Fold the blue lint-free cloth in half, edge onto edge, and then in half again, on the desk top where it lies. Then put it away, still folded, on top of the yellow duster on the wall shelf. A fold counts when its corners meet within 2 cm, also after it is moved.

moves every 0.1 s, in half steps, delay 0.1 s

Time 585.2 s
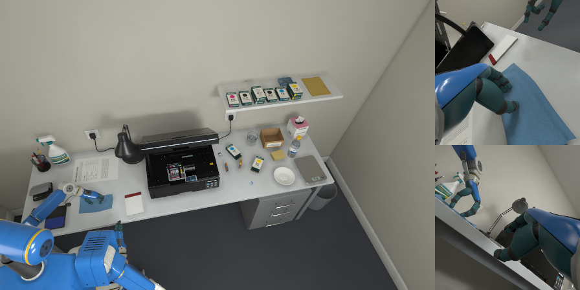C551 R374908408489547588494412546029t516517625i515578626m506544574e441868313 L326910446500600500402500479033t515478624i521430625m504429625e266857372

Rt500501500i500497500m499500500 Li500499500
Rt500503499i500496499m500500499
Rt500509499i501493499m500500498
Rt500501500i500501500m500500501 Li500498500
Rm500500501
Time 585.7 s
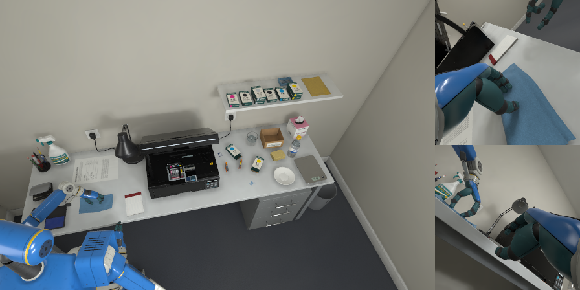C551 R374908408489547588494412546020t516522624i516570625m506544573e441868313 L326910446500600500402500479034t515478624i521429625m504429625e266857372

Lt500495500i500504500m500504500
hold
Lm500504500
Lt500496500i500505500m500504500
Lt500496500m500504500
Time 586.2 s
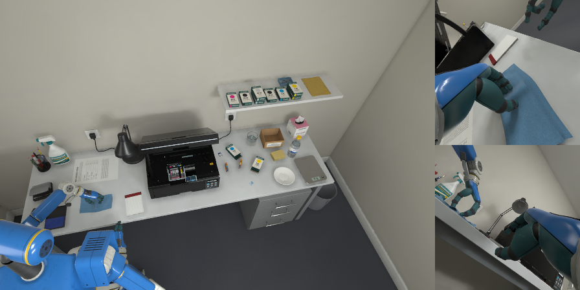C551 R374908408489547588494412546026t515519624i515575625m506544574e441868313 L326910447500600500402500479025t515473624i521433625m504433625e266857372

Lt500496500i500505500m500504500
Lt500496500i500505500m500504500
Lt500496500i500505500m500504500
Lt500496500i500505500m500504500
Lt500495500i500505500m500504500
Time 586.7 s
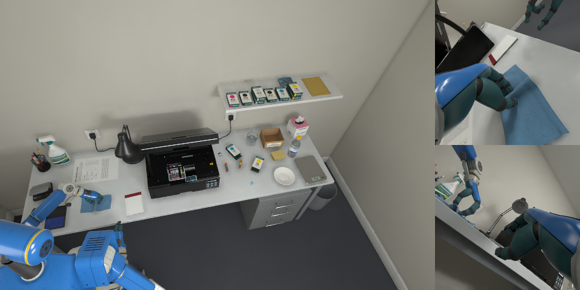C551 R374908408489547588494412546026t515519624i515575625m506544574e441868313 L326910447500600500402500479013t515468624i521441625m504440625e266857372

Lt500495500i500505500m500504500
Lt500495500i500505500m500504500
Lt500495500i500505500m500505500
Lt500495500i500505500m500505500
Lt500495500i500506499m500505500
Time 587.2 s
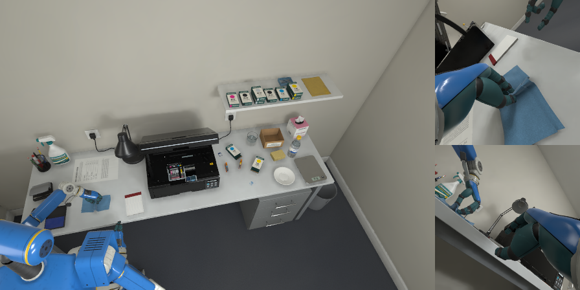C551 R374908408489547588494412546026t515519624i515575625m506544574e441868313 L326910447500600500402500479002t515463625i521447626m504446625e266857372

Li500506498m500505500
Lt500498499i500504499m500506500
Lt500494498m500501499
Lt501489497i499507498m501502498
Lt501483495i499510496m501503497
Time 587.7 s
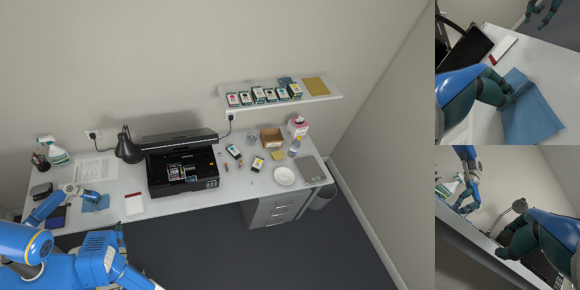C551 R374908408489547588494412546026t515519624i515575625m506544574e441868313 L326910446500600500402500479000t515463625i522449626m504449625e266857372

L498504498t502481494i498511496m501505498
L498496498500498500500
L500486498500496500500
L500466498500492500500t502482494i499512495
L499446496500488500500
L499434494498480502500
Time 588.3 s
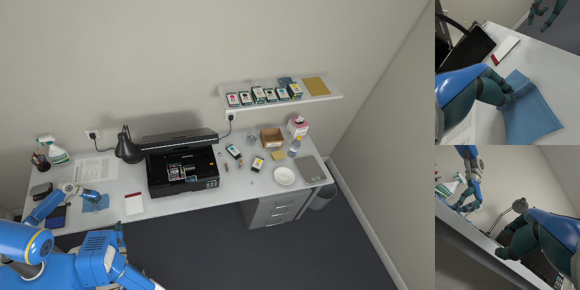C551 R374908408489547588494412547026t515519624i515575625m506544574e441868313 L326904446500600500403500474000t515462625i521448626m505449626e264857371

L501432492497472505500
L502432489496466509500m500505497
L504434489496462511500
L505440485494460511500
L506450479492458510500
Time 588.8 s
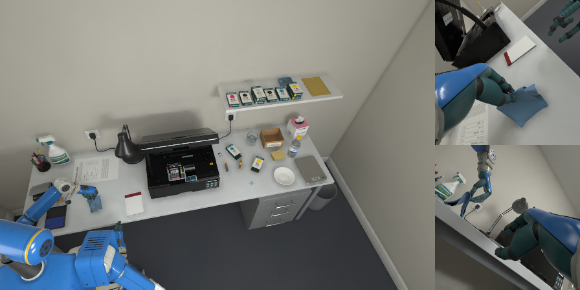C551 R374908408489547588494412546026t515519624i515575625m506544574e441868313 L327889444493600496415492448000t515462625i522448626m504449626e260854372

L507466472489458508500
L508480466489460508500
L509490462487460508500
L509492460487460506500
L511494459487460506500
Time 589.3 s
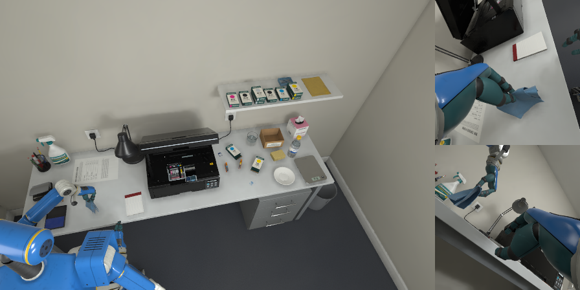C551 R374908408489547588494412546026t515519624i515575625m506544574e441868313 L329884436490598483438481424000t515461625i522448626m504449626e261856371

L509496458487460506500
L509496458487460508500
L509494460487460508500
L511494459487458506500e513500504
L509496460487458506500e502490510
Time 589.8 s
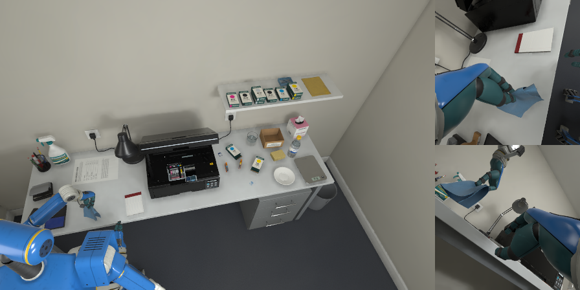C551 R374908408489547588494412546026t515519624i515575625m506544574e441868313 L332884426493595469469469410000t514461625i522448626m504449626e266858370

L506496456487460506500e498488513
L508498454487460506500e498486513
L510500445486460502500e494486511
L512502441486460501500e489484508
L511504435484462499500e487488506
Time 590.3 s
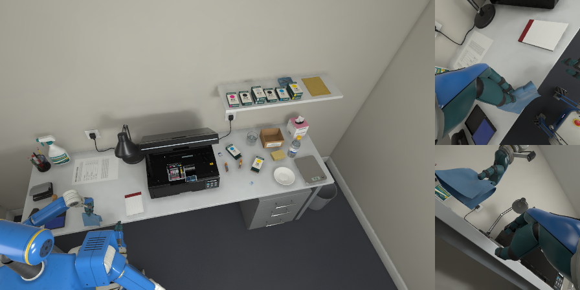C551 R374908408489547588494412547026t515519624i515575625m506544574e441868313 L334884413502591458502458409000t514462625i522448626m504449626e264855373

L511504439486464499500e487486506
L508504452488472500500e491490506
L506502466492482499500e494494503
L503500481496490499500
hold
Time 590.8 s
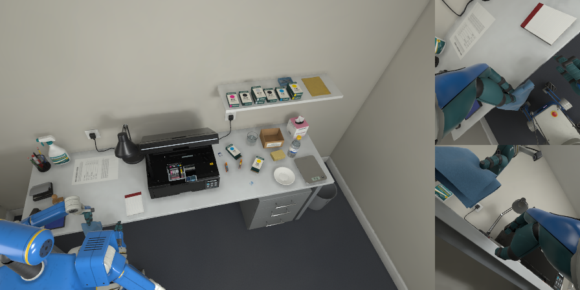C551 R374908408488547588494412546026t515519624i515575625m506544574e441868313 L337885403511587452520450416000t514462625i522448626m504449626e262853374

hold
hold
L500508498e496496503
L500520498e491492504
L498540498e483484505
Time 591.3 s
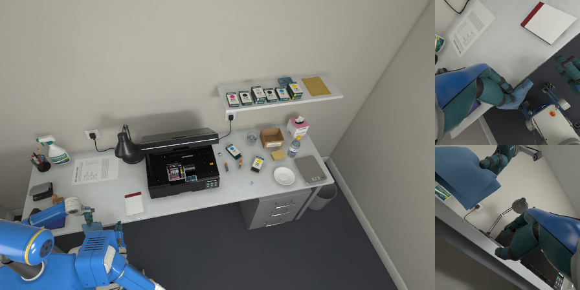C551 R374908408488547588494412546026t515519624i515575625m506544574e441868313 L337887403512587451520450416000t514462625i522448626m504449626e261853374

L498556500e481480506
L496566503500500500500e486490501
L496566509
L493556519
L490544532
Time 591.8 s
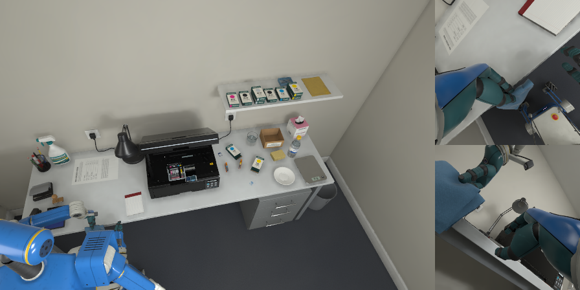C551 R374908408489547588494412546026t515519624i515575625m506544574e441868313 L337902405512586451520450416000t514462625i522448626m504449626e259852374

L485530543
L485518552
L484508560
L485504562
L483500564
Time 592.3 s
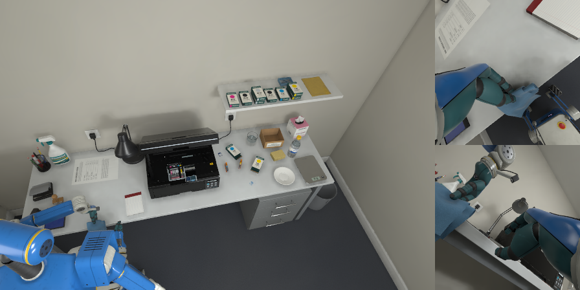C551 R374908408489547588494412547026t515519624i515575625m506544574e441868313 L333907418512586451520450416000t514462625i522448626m504449626e261850376

L483500566
L482500566
L483498566
L482498560
L485498553
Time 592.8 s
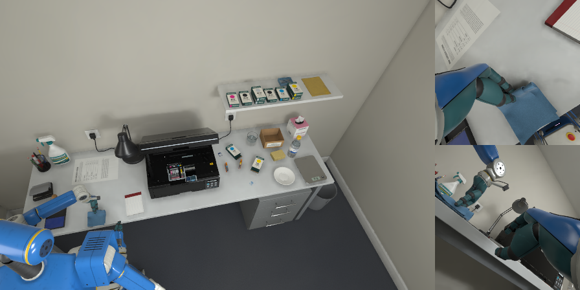C551 R374908408489547588494412547026t515519624i515575625m506544574e441868313 L329908435512586451520450416000t514462625i522448626m504449626e267846380

L487500541
L490498534
L492498522
L496496513
L497498505
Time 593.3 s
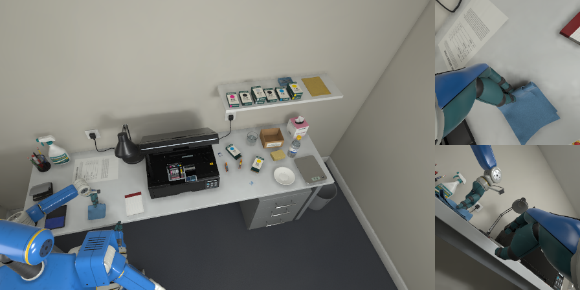C551 R374908408489547588494412547026t515519624i515575625m506544574e441868313 L327908443512586451520450416000t514462625i522448626m504449626e271843383

L498498500
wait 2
Lt502485495i499510496m500503498
Lt501493497i499502498m500498499
Lt501503499i499494500m500492500
Lt501506500i499491500m500491500
Lt501508500i500491499m500491500
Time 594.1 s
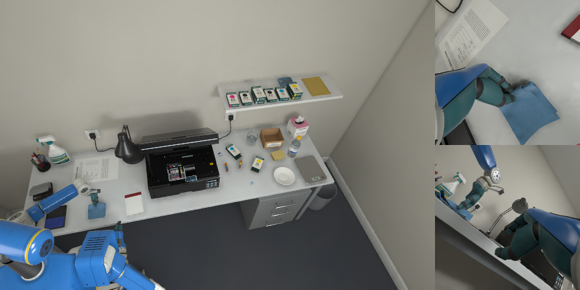C551 R374908408489547588494412546026t515519624i515575625m506544574e441868313 L327908443512587451520450416002t515462624i521445626m504444625e271843383

Lt500505500i500494500m500496500
Li500498500
hold
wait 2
L498496500
R496498499500498500500 L498494500
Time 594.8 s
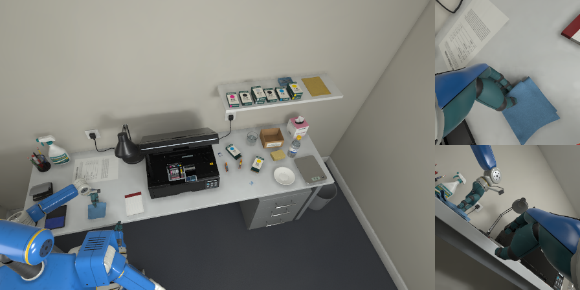C551 R374908408489547588494412546026t515519624i515575625m506544574e441868313 L327908443512587451520450416015t515468624i521438625m504438625e271843383

R489498498500494500500 L498490502502500500500
R483498497500488500500 L499486504504500501500
R475498494500480500500 L496480509506500501500e493486507
R468498494500476500500 L496478511506500501500
R462500493500474500500 L494474509509500503500
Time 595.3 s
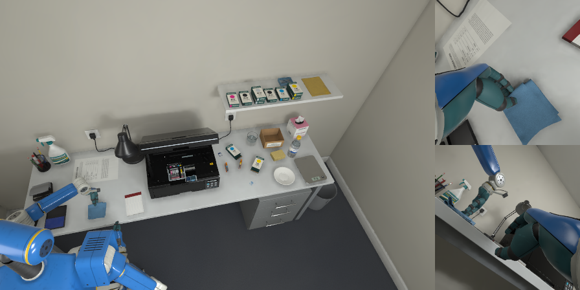C551 R369909407478547585488412546026t515519624i515575625m506544574e444867317 L327905445511588454521453414015t515468624i521438625m504438625e270841384

R456500494500478500500 L494474503513500504500
R446500492500482500500 L491472494521498506500
R437500491 L486474480528496507500
R429502490500496500500 L486474470532496508500
R425502489e448536493 L487478464534496508500
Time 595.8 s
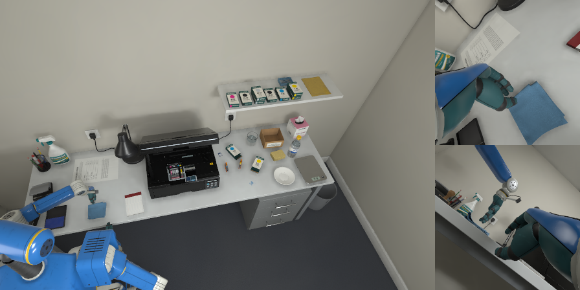C551 R355909406468547582483412544026t515519624i515575625m506544574e440871321 L324900444507596472524471407015t515468624i521438625m504438625e261841381

R425502491e446534494 L495486460536498510500
R430500492e446530495 L500494457534498510500
R440500497e455524500 L507500458528500507500
R457500496 L506502468521500506500
R475500496 L505502481513500504500
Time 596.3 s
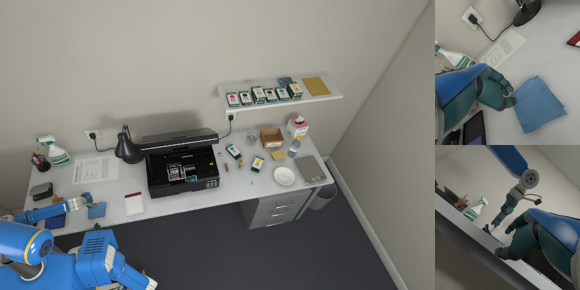C551 R339910405468547582483412544026t515519624i515575625m506544574e428878320 L324899436501600498527498404015t515468624i521438625m504438625e254845376

R489498498 L503500491
hold
L500498498
hold
L500498498
L500506500
L502518500
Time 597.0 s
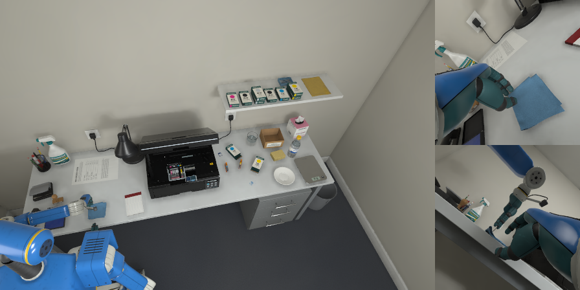C551 R338910405468547582483412544026t515519624i515575625m506544574e427878320 L325899435500600500527500404015t515468624i521438625m504438625e255846376

R498498498 L502532502500502500500
R496498501 L502540502
R490498502 L500538502500502500500e506508497
R489496504 L502530500
R489496504 L502518498502504500500
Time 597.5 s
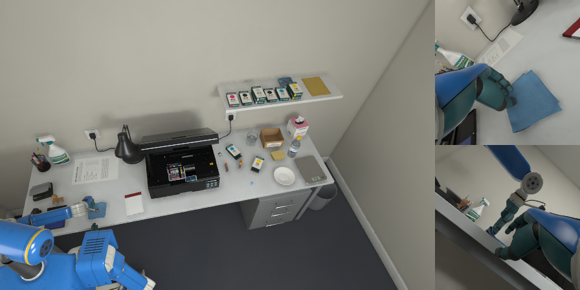C551 R337910405468547582483412544026t515519624i515575625m506544574e426879321 L325908436500600499526500403015t515468624i521438625m504438625e256848375

R492496501 L501510494502508500500
L500504490500518500500
R498498498 L501504484500528500500
L502502477498536500500
L504502475498540500500
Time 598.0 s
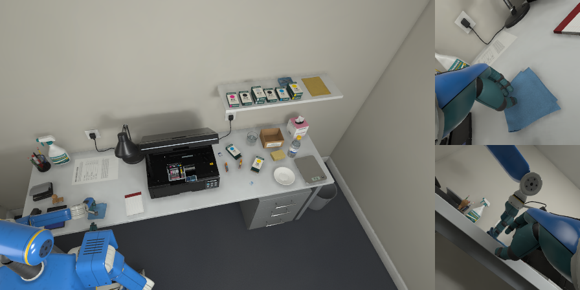C551 R336910406468547582483412544026t515519624i515575625m506544574e425879321 L326909434500600501512501401014t515467624i521438625m504438625e252848374

L504502475498542500500
L503504473500542500500m500501500e466478494
L505504471500538500500
L506502468498534498500
L510502464498526498500
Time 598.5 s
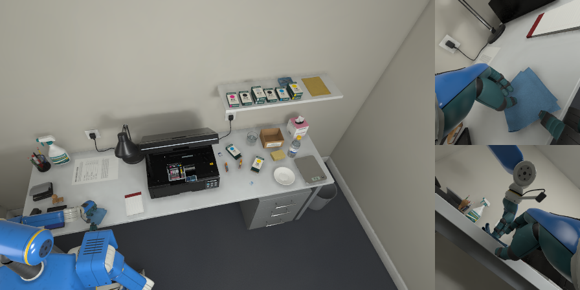C551 R336910406468547582483412544026t515519624i515575625m506544574e425879321 L327909429500600501479501402013t515467624i521439625m504439625e245843372

L513502461498520500500t500501501i500501500
L515502459498514500500
L513504461498512500500m500499501
L510504468500508500500
L506504479500506500500
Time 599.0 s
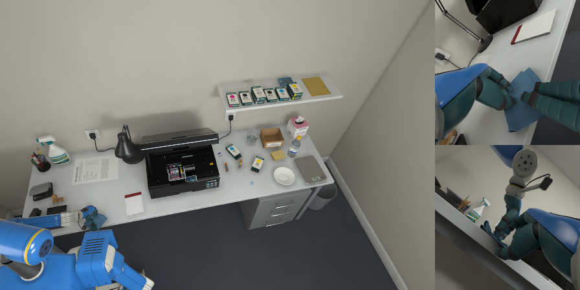C551 R336910406468547582483412544026t515519624i515575625m506544574e425879321 L330909420500600500465500406013t515467625i521439625m504439625e243843371

L503504485t500502500i501499500
hold
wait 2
Lt501502500m499500500
Rt500506500i500496500
Li499500500
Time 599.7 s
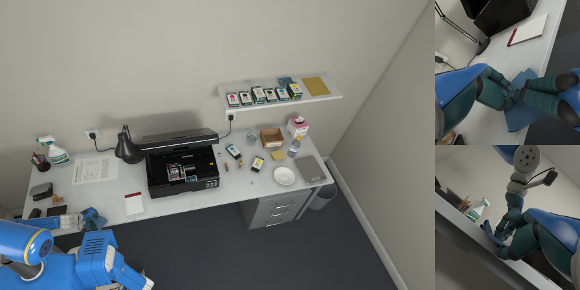C551 R336910406468547582483412544026t515519624i515575625m506544574e425879321 L331909418500600501463501407014t515468624i522439625m504439625e243844371

Ri500496500 Lm500499500
Rt500505500i500496500
Ri500496500 Li500499500
Rt500504500i500496500 Lt501501501
Rt499504500i499496500 Lm501499500
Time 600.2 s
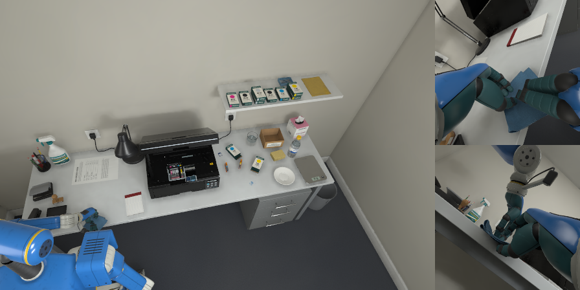C551 R336910406468547582483412544014t516527625i516569625m506544574e425879321 L331909418500600500463501407015t515468624i521439625m504439625e243844371

Rt499504500i499496500
Rt500504500i500495500
Rt500504500i500495500
Rt500505500i500495500 Lm500500501
Rt500505500i501495500 Li500500501
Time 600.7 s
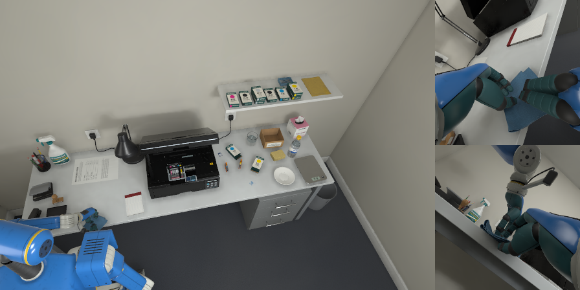C551 R336910406468547582483412544006t515532625i515562625m506544574e425879321 L331909418500600500463500407014t515468625i521438625m505438625e243844371

Rt500505500i501495500
Rt500505500i501495500
Rt500505500i500495500
Rt500505500i500495500
Rt500506500i501494500
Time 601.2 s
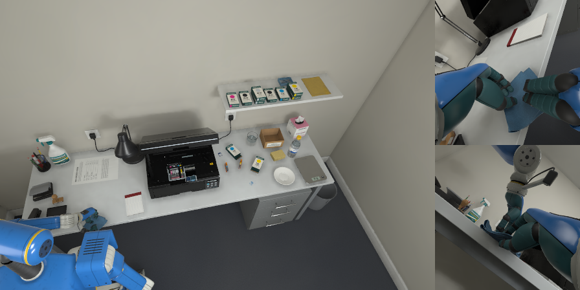C551 R336910406468547582483412544000t515539625i516556626m506544574e425879321 L331909418500600500463501407014t515468625i521439626m504439626e243844371

Rt500507500i501493499 Lm499500500
Ri501492498 Li500499500
Rt500507498
Rt501513496i502487496m500500497 Lt500501500
Li500499500
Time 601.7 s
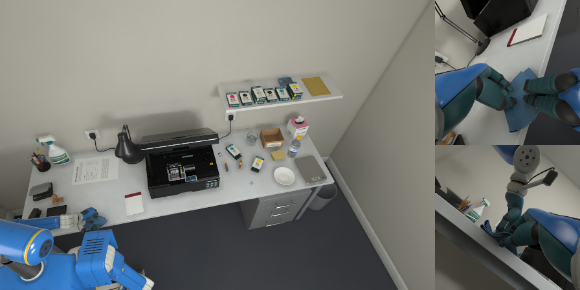C551 R336910406468547582483412544000t515539626i516555626m506544574e425879321 L331909418500600500463501407014t515468625i521439626m504439625e243844371

Rm500500497
R500500498m500500497 Lm501500500
Rm500500497
R500500498m500500497 Li501500500
Rm500500497
